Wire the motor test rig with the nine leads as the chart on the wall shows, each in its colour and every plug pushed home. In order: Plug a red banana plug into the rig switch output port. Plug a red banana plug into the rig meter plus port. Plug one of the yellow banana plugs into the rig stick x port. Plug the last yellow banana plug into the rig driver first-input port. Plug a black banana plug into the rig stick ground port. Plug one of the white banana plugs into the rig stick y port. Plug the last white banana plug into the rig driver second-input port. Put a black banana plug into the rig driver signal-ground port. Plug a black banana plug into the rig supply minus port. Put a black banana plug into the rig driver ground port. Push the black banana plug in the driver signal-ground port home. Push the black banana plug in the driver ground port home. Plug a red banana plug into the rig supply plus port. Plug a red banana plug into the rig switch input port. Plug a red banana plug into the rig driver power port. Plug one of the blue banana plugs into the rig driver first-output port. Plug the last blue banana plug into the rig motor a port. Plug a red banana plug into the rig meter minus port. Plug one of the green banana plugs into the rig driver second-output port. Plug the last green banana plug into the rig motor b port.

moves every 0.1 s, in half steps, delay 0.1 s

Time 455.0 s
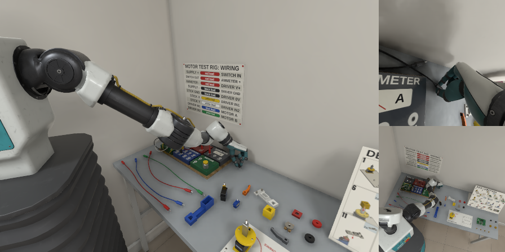C524 R553641441506596474598499521000t515535624i516556626m506544573r490540565l479539559e483564385

Rm500500497r500500497
Rm500500497r500500497l500500498
R493502497501502502500t501508498i502489496m500500497r500500497l500500498
R491494494501510502500t501509497i502488496m500500497r500500497l500501498
R487484487501520502500m500500497l501501498
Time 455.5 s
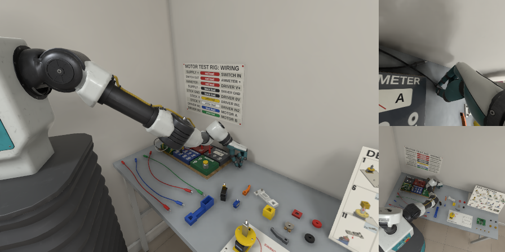C524 R552641441506597475598499520000t515535624i516556626m506544568r490540560l479539555e483564384

R478474474500530500500m500500497r500501498l501501498
R466468462500536500500t501507498i501492497m500501498l500501498
R452474452498534501500t501506499i501493498m500501500r500502499l500501499
R445482448498532501500t501508498
R441490445498528501500t501509497i501492497
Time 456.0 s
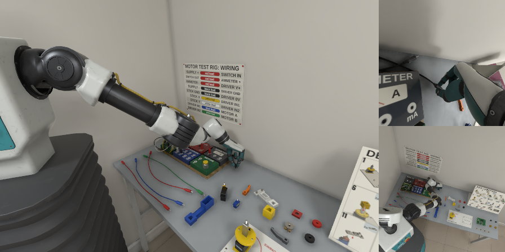C524 R546637435500597475600500497001t515534624i516555626m506545565r490541558l479541552e488559378

R441492445500524500500t500510497i501490496
R439492447500518500500t501510497i502489496m500500499r499501499
R437494448m500500498l500500499
R436494449498504501500
R436494449r500500499l500501499
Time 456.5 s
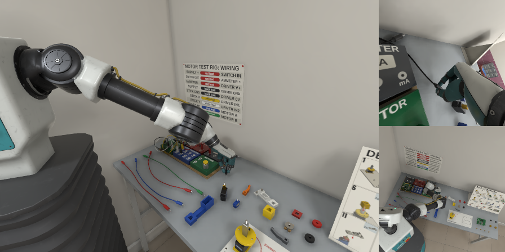C524 R532637422496597475598499480000t516535624i517555626m506545564r490543557l479541552e495549368

R435494452
R433496453
R438496457
R447496463
R466496477
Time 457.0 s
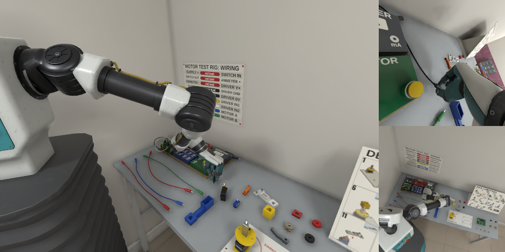C524 R517636410495597475598499480000t516535624i517555626m506545563r490543556l478542551e500538363

Rt501507498i501492497
Rt500505499i500494498m500500501r500500501l500499501
Rm500499503r500499502l501499502
Rt500506498r500499503l501499503
Rt501507498m500499503
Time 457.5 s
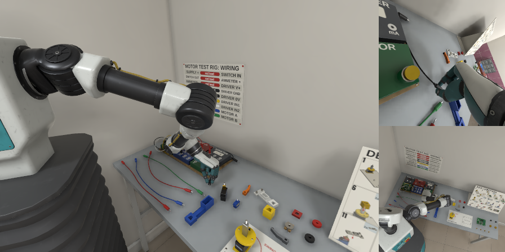C524 R513636407495597475598500479001t516534625i516555626m506545565r490542557l478541552e501537363

hold
hold
hold
R498498501
hold
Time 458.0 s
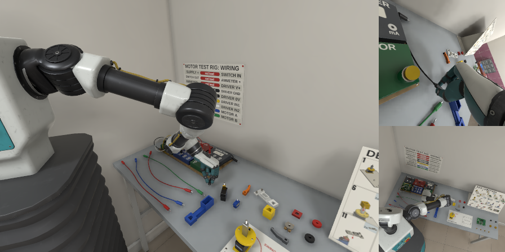C524 R513636407495597475598500479000t516535624i516555626m506544567r490542560l479541554e501537363

hold
hold
R499496503
R502496506 B499502499
R505496511 B498505498
R508496516 B497507496
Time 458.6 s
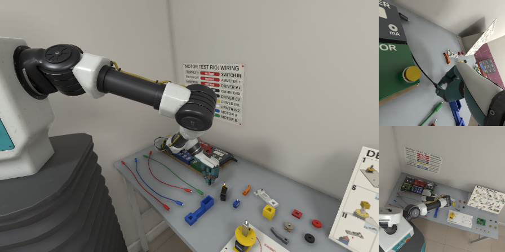C524 R513636407495597475598500479000t516535624i516555626m506544567r490542560l479541554e500538362

R510494522500498500500 B496509495
R513496527 B495511494
R515496531500496500500 B494513494
R517498532 B493514493
R518496534502496499500 B493515493
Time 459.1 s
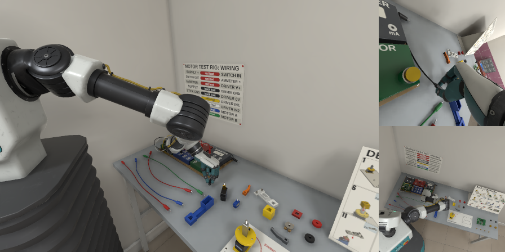C524 R513636407494597474598500479000t516535624i516555626m506544567r490542560l479541554e494543357

R518496534 B494515493
R518496534500496500500 B494514493
R517498535 B494513493
R515498531 B494512494
R513498525502498499500 B495511495
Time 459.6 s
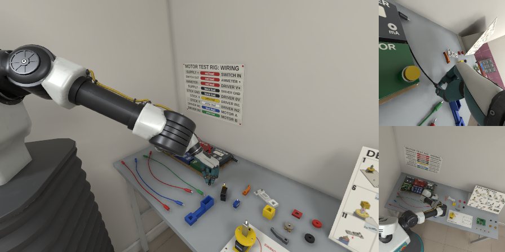C524 R513636407494597475598500479000t516535624i516555626m506544567r490542560l479541554e484551352

R510496520 B496508496
R506496515 B497506496
R503498510499498498500
hold
R498496501
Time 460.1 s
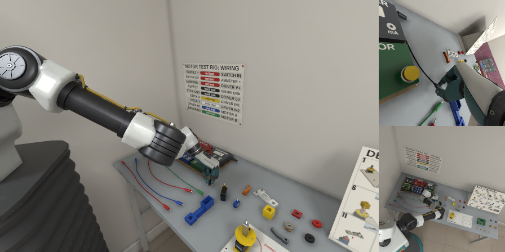C524 R513636407494597475598500479000t516535624i516555626m506544567r490542560l479541554e478555351

hold
hold
hold
R493508483500486500500
R490522470500472500500
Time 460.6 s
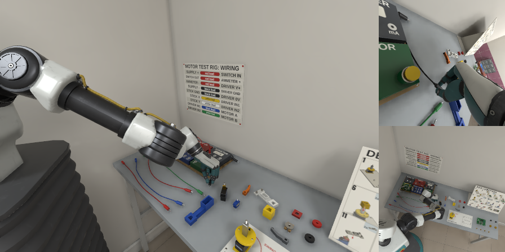C524 R513636407495597475598500479000t516535624i516555626m506544567r490542560l479541554e478555351

R492526469500468500500
R494522482498472501500
R495512496487476499500
R495506504476478498500
R495502506469478498500t499506499r500500501l500499501
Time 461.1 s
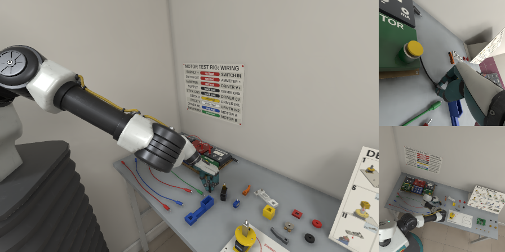C524 R512642402501596472600500502000t516534624i516555626m506544567r490542560l479541554e477555344

R495502506466478498500
R495504506465478496500
R494504505465478493500t500507498i501492498r500500499l500500499
R492504503467478492500t500508497m500501499
R492504503466480490500t500509497i501491497m500501498r500501498l500501498
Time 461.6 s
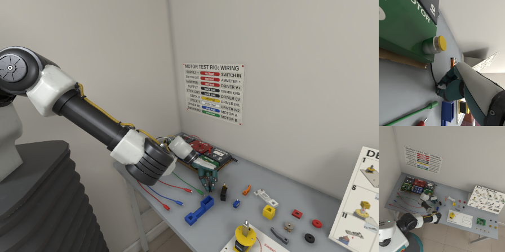C524 R512642403511585448598500520000t515535625i516556626m506544568r490542560l478540555e467568349

R495504504463488490500i502490497
R494506505465494489500m500500498r500501498
R494506505475498493500t501508498
R494508502
R496508498
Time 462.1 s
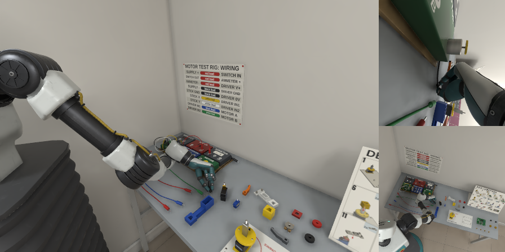C524 R512642403523566429595500530000t514536624i516556627m506544565r490543558l478541553e456578358

hold
R496504498t503507498l501500499
R496500498
hold
R496500498
